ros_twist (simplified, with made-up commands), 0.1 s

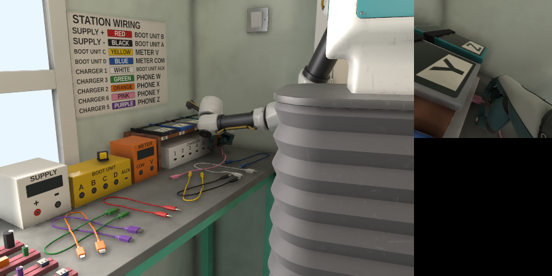R 441 -534 23, 23 -19 -95, -32 -94 11, 10, tips 18 29 107, 19 65 108, 6 44 74, -10 39 64, -21 39 58. Base. Camera 73 679 361, 31 -92 -23, -95 -31 0

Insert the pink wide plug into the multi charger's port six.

twist: {linear: {x: -0.057, y: 0.043, z: 0.072}, angular: {x: -0.01, y: 0.06, z: 0.08}}
gripper: {position: 0.018}
thumb: {thumb_x: 0.001, thumb_y: -0.016, thumb_z: 0.006}
index: {index_x: 0.000, index_y: 0.000, index_z: 0.000}
middle: {middle_x: 0.000, middle_y: 0.000, middle_z: 0.000}
ring: {ring_x: 0.000, ring_y: 0.000, ring_z: 0.000}
little: {little_x: 0.000, little_y: 0.000, little_z: 0.000}
cmd_vel: {linear: {x: 0.000, y: 0.000}, angular: {z: 0.00}}
